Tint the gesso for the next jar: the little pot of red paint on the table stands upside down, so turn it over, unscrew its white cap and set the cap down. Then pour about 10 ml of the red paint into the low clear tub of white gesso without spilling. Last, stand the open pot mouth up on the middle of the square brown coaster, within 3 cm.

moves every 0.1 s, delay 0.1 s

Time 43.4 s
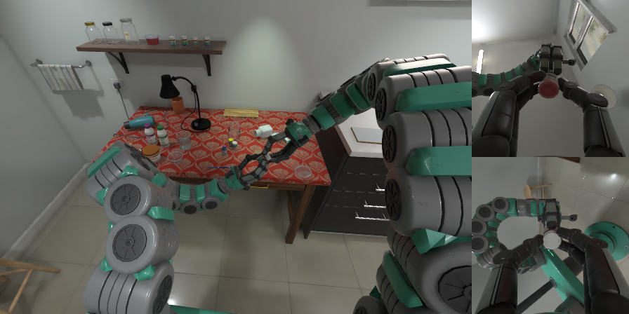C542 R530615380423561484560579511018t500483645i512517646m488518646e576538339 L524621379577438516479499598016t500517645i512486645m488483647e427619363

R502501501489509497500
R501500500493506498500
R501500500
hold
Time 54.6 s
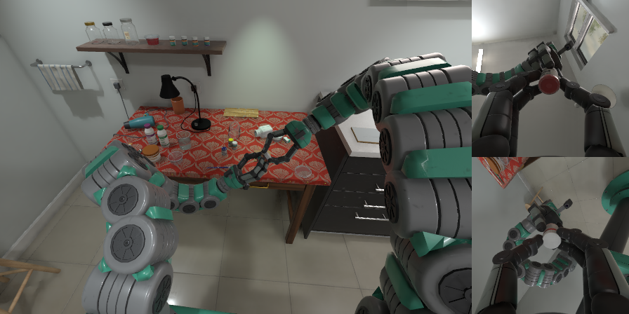C542 R530615380423562484560562450018t500482645i512517646m488517646e574538339 L523620379577438516480500598022t500521645i512478646m488484645e425618362

Rt500520491i500484494m500487496 Lt500503500i500499500m500493501
Li500502500m500498501
Rm500486495
Lm500501500
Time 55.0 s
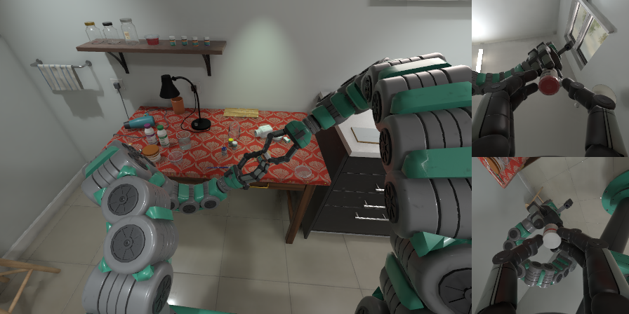C542 R530615380423562484560562450019t500482645i512518646m488518646e574538339 L524620379577438516480500598036t500527645i512473647m488473646e426618362

L500502501m500501500
L500503501
hold
L500501500
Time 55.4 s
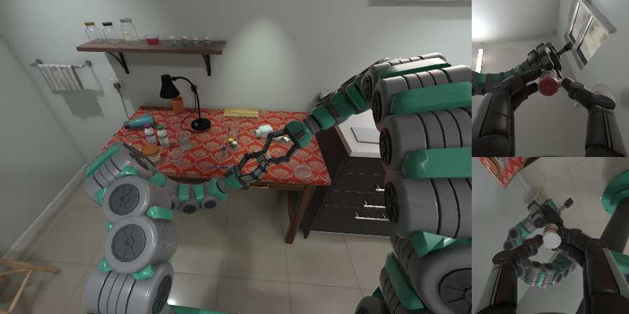C542 R530615380423562484560562450019t500482645i512518646m488518646e574538339 L524621379577438516480500598035t500526645i512474646m488474647e426619363

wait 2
Lt500498500i500503500m500503500
Lt500496500i500505500m500505500
Lm500505500
Lt500496500i500505500m500505500
Lt500496500i500505500m500505500
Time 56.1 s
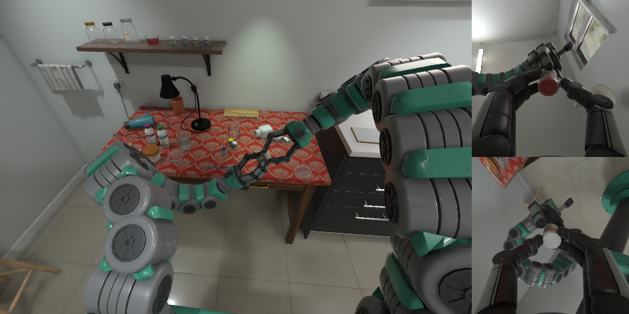C542 R530615380423562484560562450019t500482645i512518646m488518646e575538339 L524621379577438516480500598028t500523645i512478646m488478647e426619363

Li500505500m500505500
Lt500496501i500499500m500505500
R500500500 Lt500499500i500501499m500501499
Lt500497499i500504499m500503499
Li500506498
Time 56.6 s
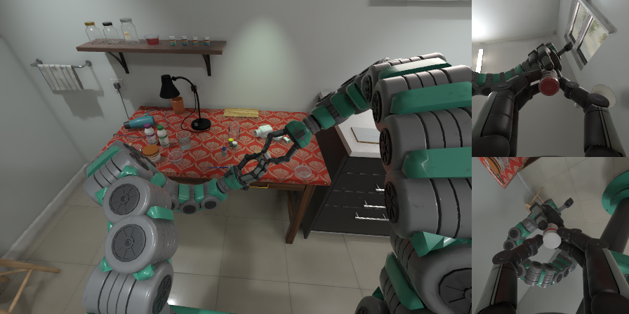C542 R530615380423562484560562450019t500482645i512518646m488518646e575538339 L524621379577438516480500598022t500520646i512480647m488481647e426619363

Lt500496499i500506499m500505499
Li500505499
Lt500496499
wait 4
Lt500495498
hold
hold
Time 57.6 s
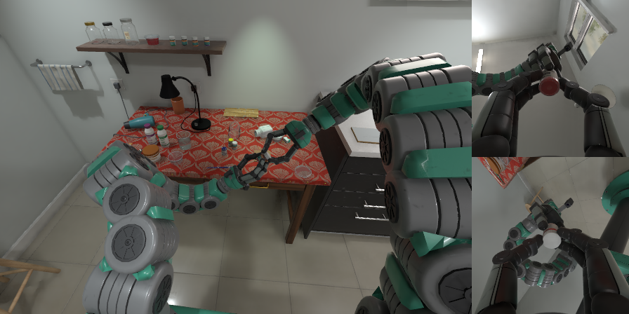C542 R530615380423562484560562450019t500482645i512518646m488518646e575538339 L524621379577438516480500598020t500519645i512481647m488482647e426619363

Li500505498m500505498
hold
hold
R500500500497503499500
R500500500494505499500 Lt500495498i500505499
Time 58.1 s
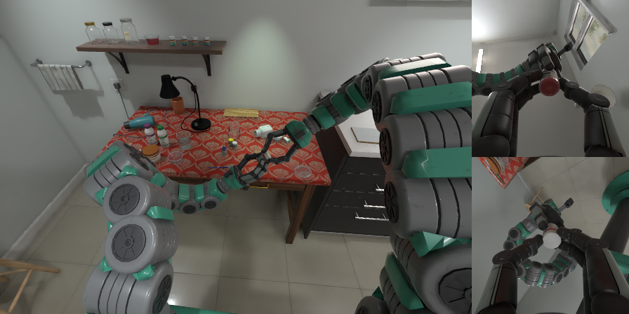C542 R530615380423562484559561448019t500482645i512518646m488518646e574538339 L524621379577438516480500598020t500519645i512481646m488483646e426619363

hold
Lt500496499m500503499
Rt500521490i500482492m500484494 Lt500495499m500504499
Rt500524488i500480491m500482493
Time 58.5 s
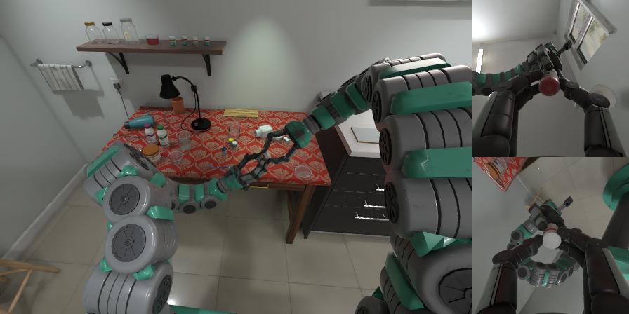C542 R530615380423561484558559444019t500482645i512518646m488518646e575538339 L524621379577438516480500598020t500520645i512481647m488483646e426619363

R500500500499501500500t500528485i500477489m500479491 Lt500494498
R500500500497503499500t500528486
R500500500495504499500t500527486
R500500500496503499500
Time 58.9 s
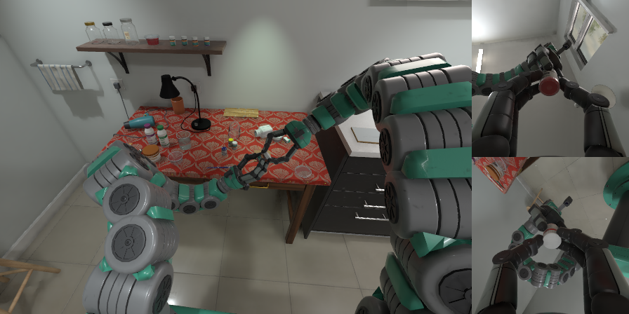C542 R530615380423562485557557441018t500483645i512517646m488518646e574538339 L524621379577438516480500598020t500519645i512481647m488483647e426619363

hold
hold
R500499500496503499500
R500499500494505499500
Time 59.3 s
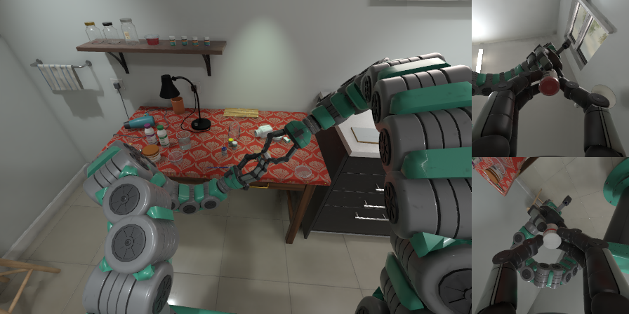C542 R530615380423562484556554437018t500483645i512517646m488518646e574538339 L524620379577438516480500598020t500519645i512481647m488483647e426619363

R500500500
R500500500498501500500
hold
hold
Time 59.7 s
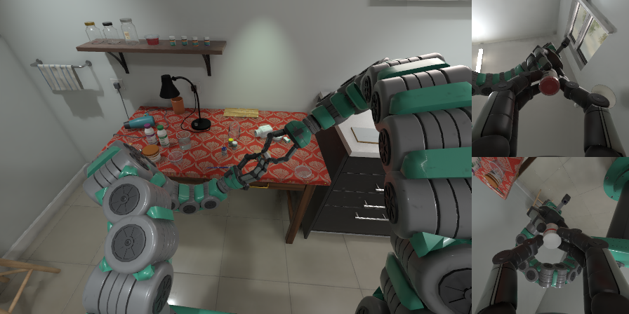C542 R530615380423562484554551433018t500483645i512517646m488518646e574538339 L524620379577438516480500598020t500519645i512481647m488483646e426619363

R500500500497503499500
R500500500495505499500
R500499500496504499500
R500499500498501500500
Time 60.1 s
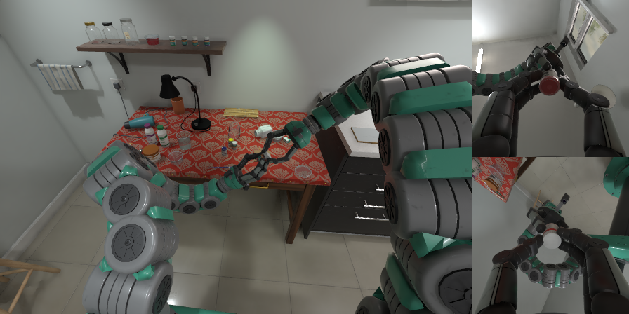C542 R530615380423562485552547429018t500483645i512517646m488518646e574538339 L524620379577438516480500598020t500519645i512481647m488483646e426619363

R500500500499500500500
hold
hold
R500499500497503500500
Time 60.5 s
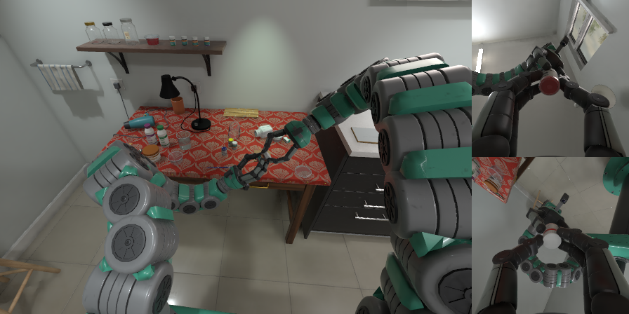C542 R530615380423562484552546428018t500483645i512517646m488518646e574538339 L524620379577438516480500598020t500519645i512481647m488483646e426619363

R500499500494505499500
hold
hold
hold
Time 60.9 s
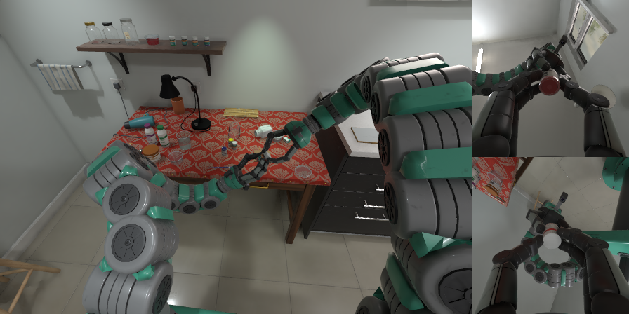C542 R530615380423562484549542424018t500483645i512517646m488518646e574538339 L524620379577438516480500598020t500519645i512481647m488483646e426619363

R500500500496503499500
R500500500494505499500
hold
R500500500498501500500
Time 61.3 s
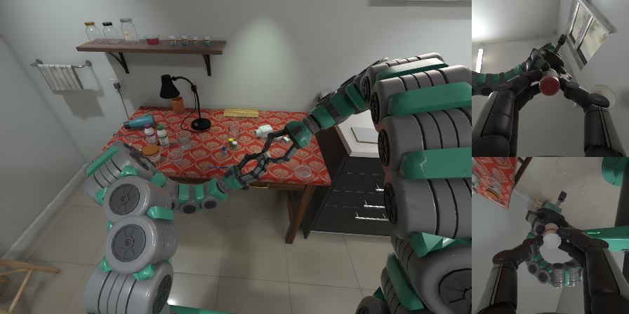C542 R530615380423562485546538420018t500483645i512517646m488518646e574538339 L524620379577438516480500598020t500519645i512481647m488483646e426619363

hold
hold
R500499500497503499500
R500499500495505499500
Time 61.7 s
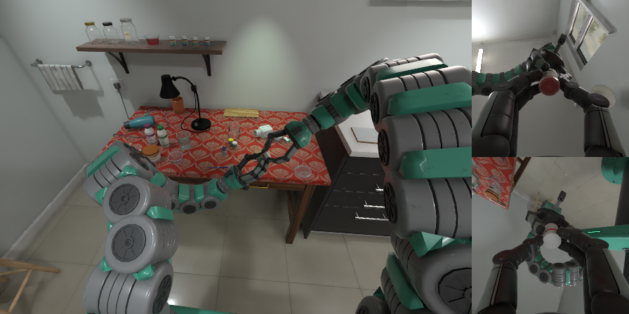C542 R530615380423562484545536418018t500482645i512517646m488518646e574538339 L524620379577438516480500598020t500519645i512481647m488483646e426619363

R500500500496504499500
hold
R500500500499500500500
hold
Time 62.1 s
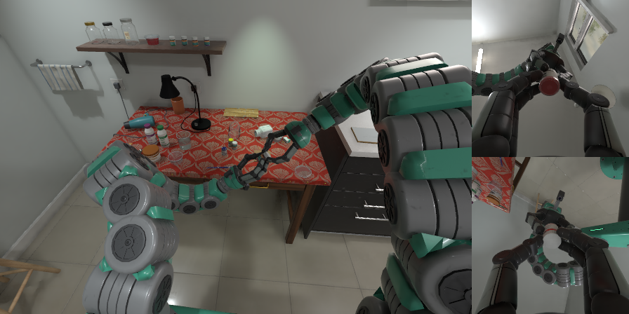C542 R530615380423562485543533416018t500482645i512517646m488518646e574538339 L524621379577438516480500598020t500519645i512481647m488483646e426619363

R500500500499501500500
R500499500497503499500
R500499500495504499500
R500500500495503499500
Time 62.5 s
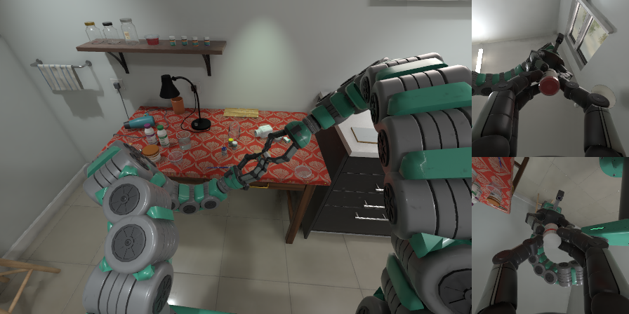C542 R530615380423562484541530414018t500482645i512517646m488518646e574538339 L524620379577438516480500598020t500519645i512481647m488483646e426619363

R500500500498502500500
hold
Li500507498m500503499
R500500500499500500500i500478490m500478490
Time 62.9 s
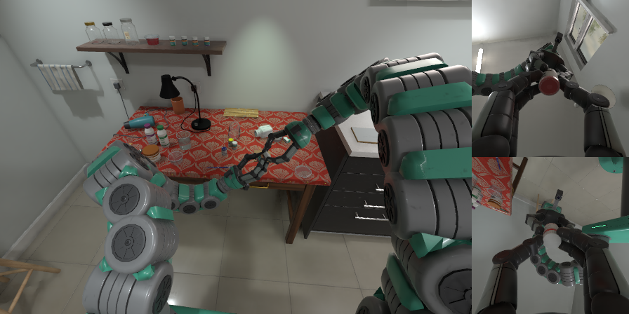C542 R530615380423562485540528412018t500482645i512517646m488518646e574538339 L524620379577438516480500598020t500519645i512481647m488484646e426619363

R500500500496503499500
R500500500494505499500
hold
hold
